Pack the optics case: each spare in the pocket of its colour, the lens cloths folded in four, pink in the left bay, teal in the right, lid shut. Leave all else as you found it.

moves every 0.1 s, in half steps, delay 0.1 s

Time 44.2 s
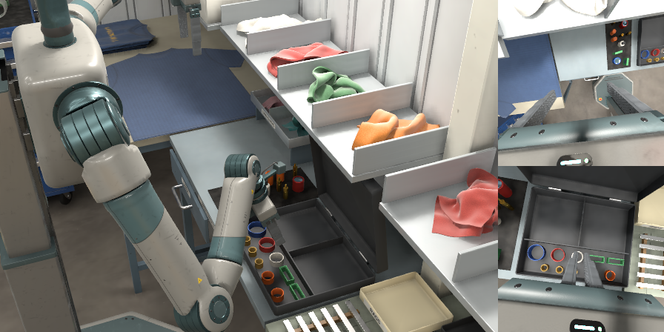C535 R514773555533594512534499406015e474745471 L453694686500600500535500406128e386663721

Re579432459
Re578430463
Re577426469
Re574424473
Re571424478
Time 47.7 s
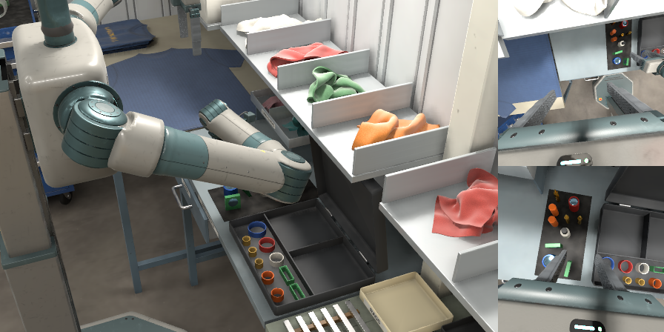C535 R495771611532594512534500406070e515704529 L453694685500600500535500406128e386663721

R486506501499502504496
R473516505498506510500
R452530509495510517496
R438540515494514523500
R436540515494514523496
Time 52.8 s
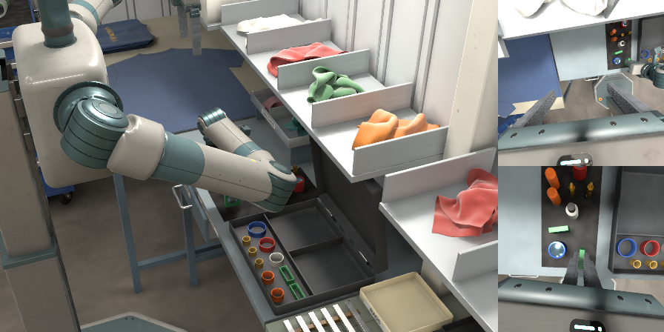C535 R483782615517598505525500403011e508713535 L453694686500600500535500406128e386663721

R518434455500476500500
R531456428500464500500
R538474413500456500500
R542490406500452500500
R542496404500450500500e541458389
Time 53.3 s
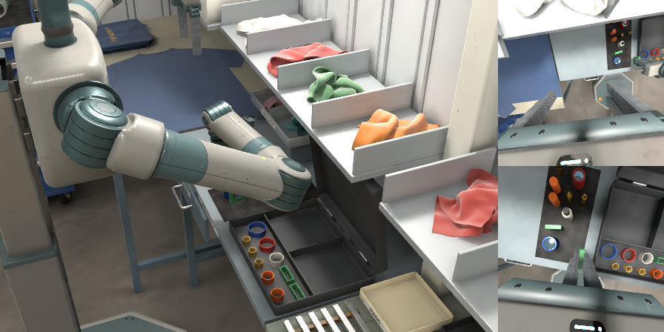C535 R488773603516598509546501411011e516705522 L453694685500600500535500406128e386663721

R542498404500450500500
R542498404498450500500
R542498404498450500500
R542498402500450500500
R544498402500450500500
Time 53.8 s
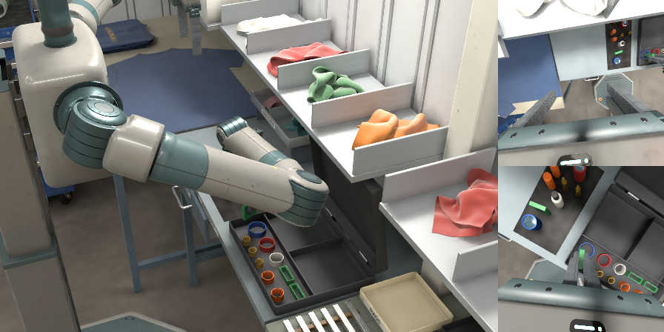C535 R497773585512598513573500431011e522697499 L453694686500600500535500406128e385663722

R545500400500450500500
R542500402500450500500e503446385
R542500402500450502500
R542500404500448502500
R542500402500448500500
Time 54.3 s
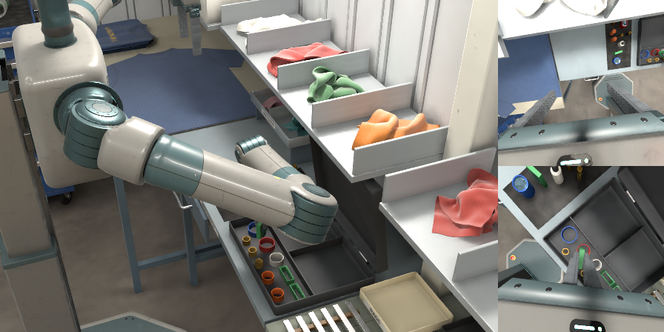C535 R505774567507598516591500459011e522687476 L453694686500600500535500406128e385663722

R542500402500450500500
R542498402500450500500
R542498402500450500500
R542498402500450500500
R542498402500448500500e470456419
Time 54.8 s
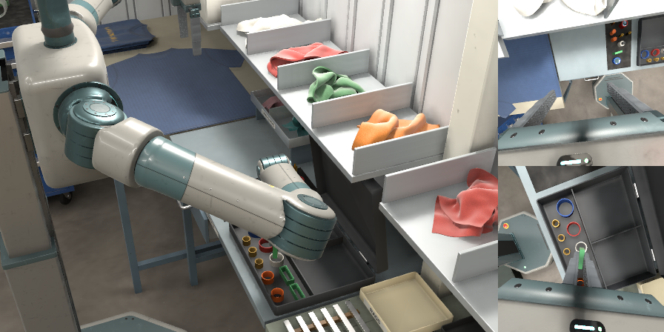C535 R514774548501598518600501492011e517679457 L453694685500600500535500406128e385663722

R540500402500448500500e469458425
R542498402500448500500e470456431
R540502404500450500500
R536514417500458498500
R526532434500466498500
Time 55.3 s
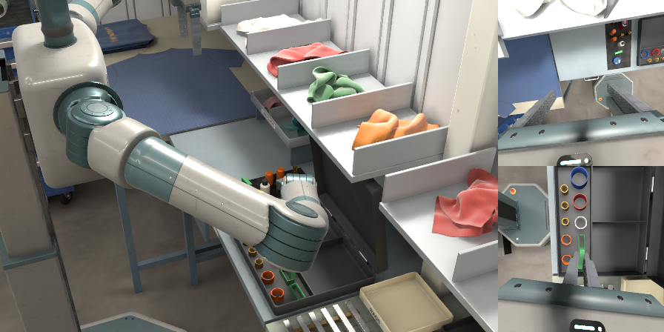C535 R522774530495598517597501525011e511671443 L453694685500600500535500406128e385663722

R516538458
R508536477
R504524491498496500500
hold
R498504500
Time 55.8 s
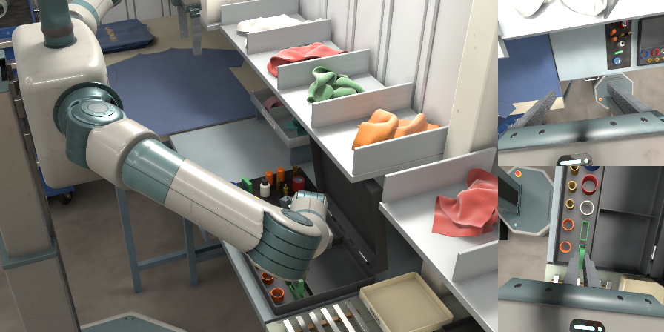C535 R524781525494598516594500534011e510673442 L453694685500600500535500406128e385663722

hold
hold
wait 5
R500502502
R500506502
R500514502
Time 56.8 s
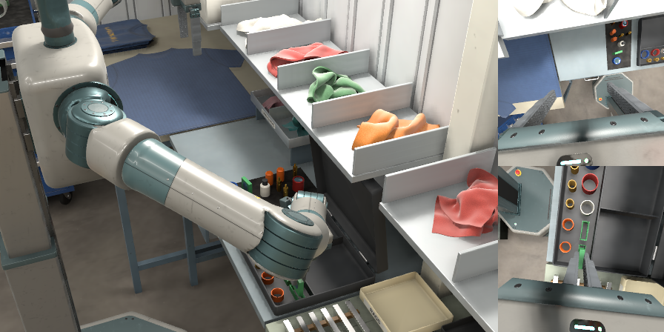C535 R524781525494598516594501534011e510673442 L453694685500600500535500406128e385663722

R500518500
R500522500
R500524500
R498524498
R498520498
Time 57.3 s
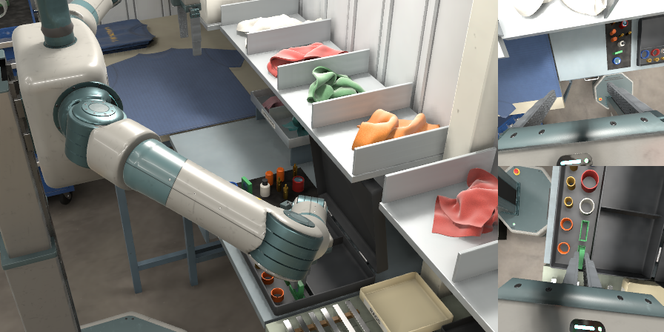C535 R524785526493598516594501534011e510676444 L453694685500600500535500406128e385663721

hold
hold
hold
hold
R500500498500500500511
hold
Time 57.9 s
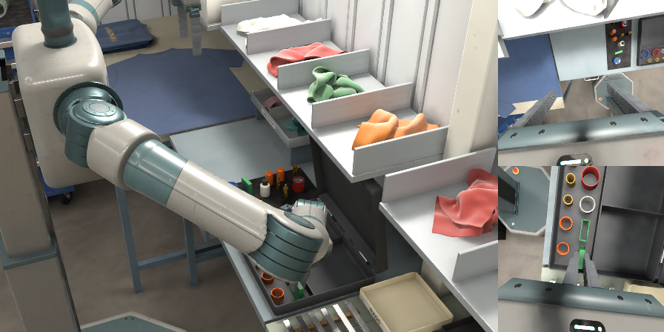C535 R524787526494598516594501534019e510677444 L453694685500600500535500406128e385663722

hold
R498498500
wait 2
R498486500
R498470500
R498448502e501470492
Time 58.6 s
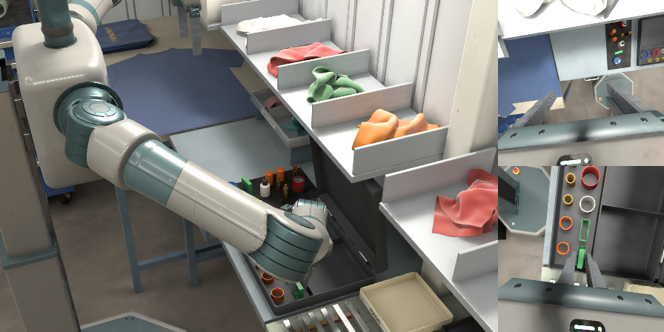C535 R524786526493598516594501534022e510676444 L453694685500600500535500406128e385663722

R496432511
R487436540500498500500
R476450573500496500500
R467472602500494500500
R464486617500494500500
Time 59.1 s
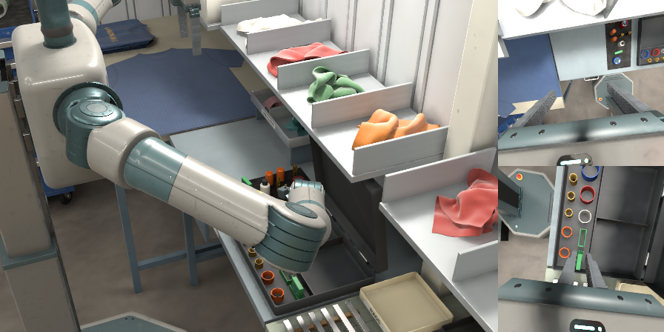C535 R522776534494598516594500535022e514672448 L453694685500600500535500406128e385663722

R463494625500494500500e551520609
R461498627e549518619
R461500627500494500500
R460500629
R460500631502494500500
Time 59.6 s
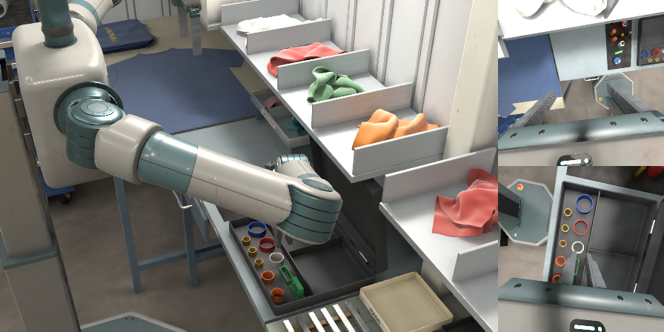C535 R515775559493599516592501539022e523676470 L453694685500600500535500406128e385663722

R460498631
R458498631502494500500
R458498629e514518635
R458498629500494498500
R460498629500494498500
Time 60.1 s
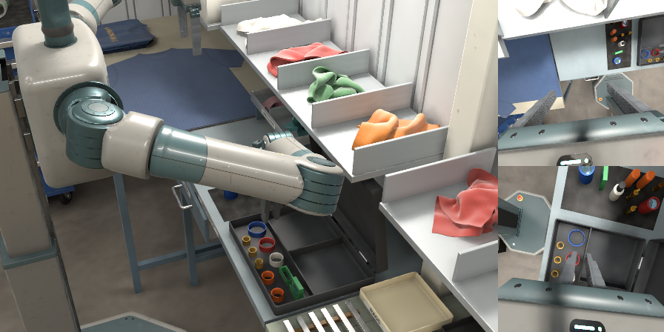C535 R507776584492598515591501542022e527680495 L453694686500600500535500406128e385663722

R460498629
R460500629502494500500
R458498629e482512631
R459498627502494500500
R458496629
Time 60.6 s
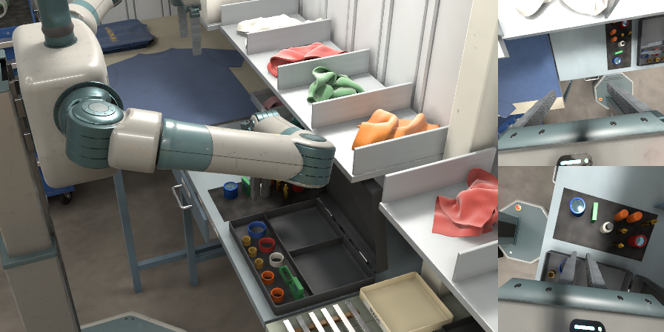C535 R500776609491598515589501545022e525683520 L453694686500600500535500406128e386663722

R461498627502494498500
R461504623
R465510612502494498500
R475520579
R486524544
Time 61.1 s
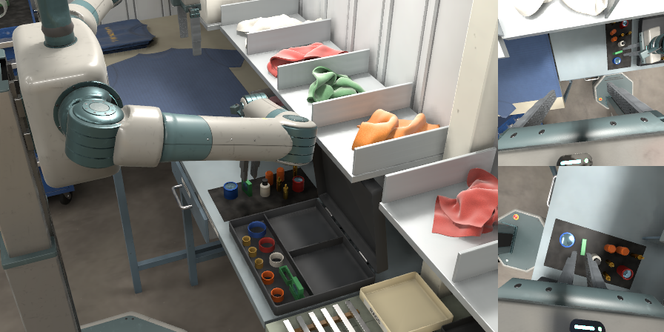C535 R493777632491598515588501548022e517686542 L453694686500600500535500406128e386663721

R493520515
hold
hold
R498500498500500500500
hold
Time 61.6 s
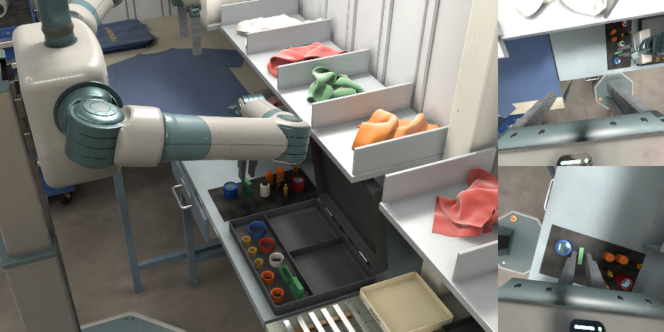C535 R493780634491598516587500549022e516688544 L453694685500600500535500406128e386663721

hold
R500506498
R500514498
R500528498e490514508
R500536500
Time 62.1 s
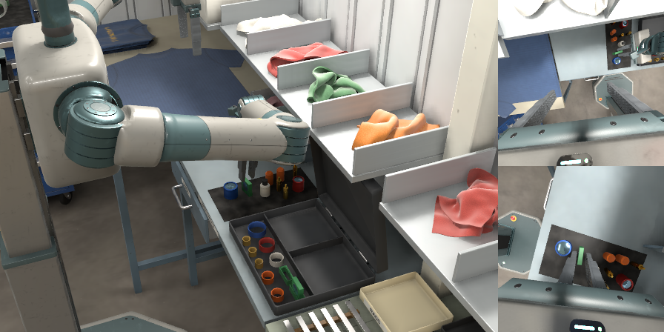C535 R493782634491598515587500549022e515690544 L453694686500600500535500406128e386663722

R498538500
R498532498
R498520498
hold
hold
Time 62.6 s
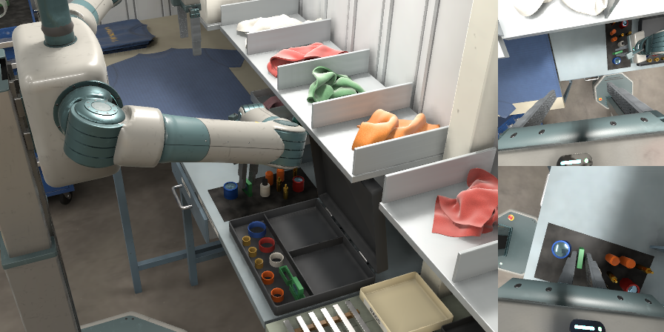C535 R493788634491598515587500549022e514693545 L453694686500600500535500406128e386663721

hold
hold
hold
hold
R499498496
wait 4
R500498498500500500495
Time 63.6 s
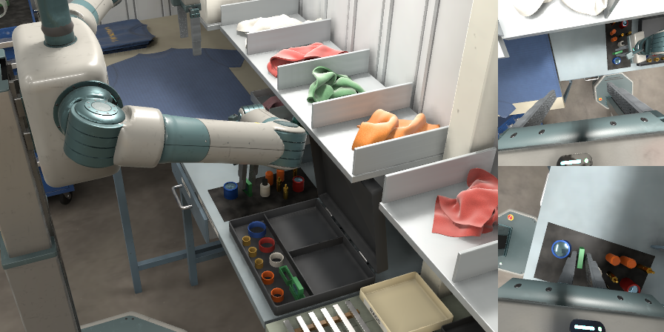C535 R493788634491598515587500549022e514693545 L453694686500600500535500406128e386663721

hold
R498498498500500500495
R498496498
R498496498500500500497
hold
R498498498500500500497
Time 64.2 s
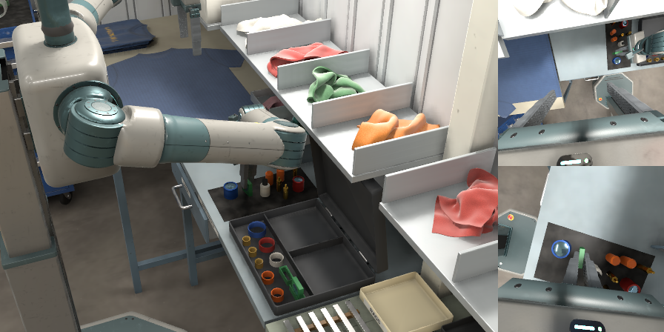C535 R493788634491598515587501549011e514693545 L453694686500600500535500406128e386663721

R498498498500500500497
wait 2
R500486498
R500470498
R500448498
R499432492
R505428470500502500500
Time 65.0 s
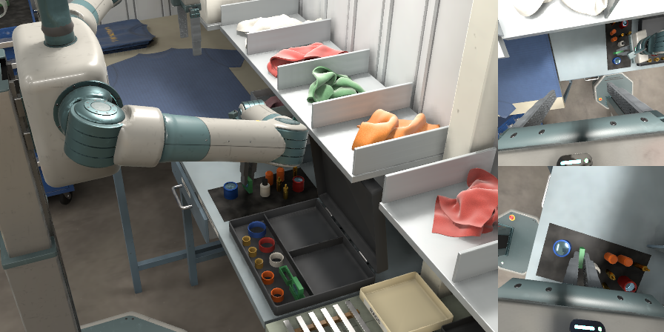C535 R493782634491598515587500548011e515689544 L453694686500600500535500406128e386663721

R513436441500504500500e536456448
R524456411e543462418
R529476387500506500500
R534490372
R535496366500506500500
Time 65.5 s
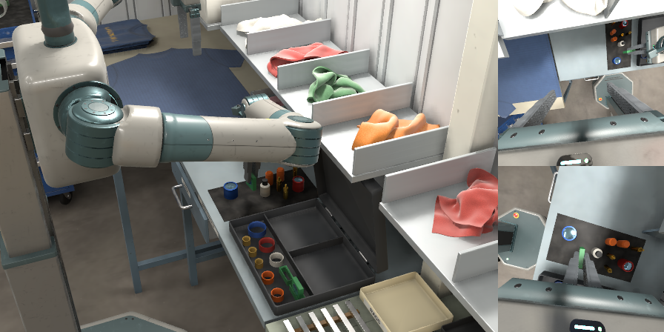C535 R497774618492598516589500546011e523683529 L453694686500600500535500406128e386663722

R537498364500506500500
R535500364500506500500
R535500364500506502500e514486370
R535500364500506502500e507484371
R537500364500506502500e502482368
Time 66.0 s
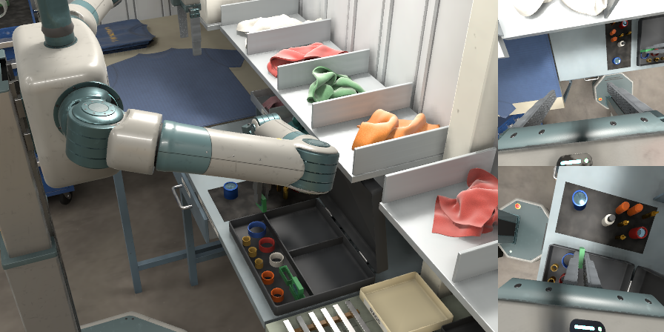C535 R505774593493598516591500542011e527681503 L453694686500600500535500406128e385663721

R535500364500506500500e495482369
R535500364498506500500
R533498364498506500500
R533498366498506500500
R533498366500506500500
